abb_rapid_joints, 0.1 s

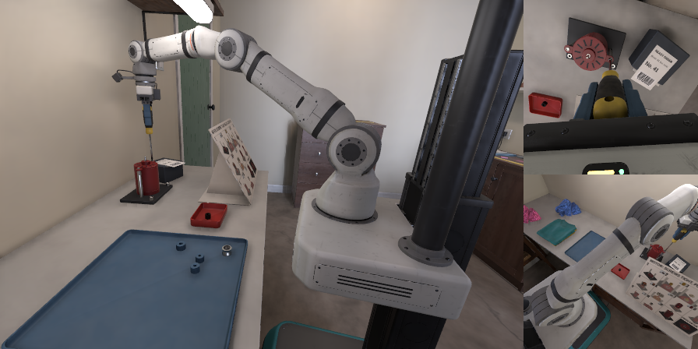R joints 14 52 43 0 84 -43, 749 -175 1047, 0 -1 -100, 49 -87 0, 31. Torso joints 484. Base. Camera 156 613 1164, 19 -93 -31, -97 -22 6
MoveAbsJ [14.1,52.3,43.3,-0.4,84.5,-43.4], vmax, fine, tool0;
g_MoveTo 31.5;
Set_torso [484.3];
Set_base [0.0,0.0,0.0];

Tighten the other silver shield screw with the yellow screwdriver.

MoveAbsJ [14.1,52.4,44.0,-0.4,83.8,-28.9], vmax, fine, tool0;
g_MoveTo 21.8;
Set_base [0.0,0.1,0.0];
